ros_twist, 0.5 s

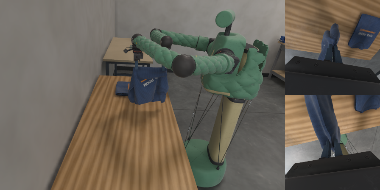R 521 210 392, 1 -8 -100, 18 -98 8, 12. L 721 245 394, 1 -8 -100, 17 -98 8, 4. Base. Camera 524 1622 910, 9 -88 -47, -99 -13 6

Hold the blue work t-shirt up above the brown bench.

right_twist: {linear: {x: -0.004, y: 0.008, z: 0.006}, angular: {x: -0.58, y: -0.11, z: 0.00}}
right_gripper: {position: 0.006}
left_twist: {linear: {x: -0.002, y: 0.009, z: 0.005}, angular: {x: -0.58, y: -0.10, z: -0.01}}
left_gripper: {position: 0.006}
cmd_vel: {linear: {x: 0.000, y: 0.000}, angular: {z: 0.000}}
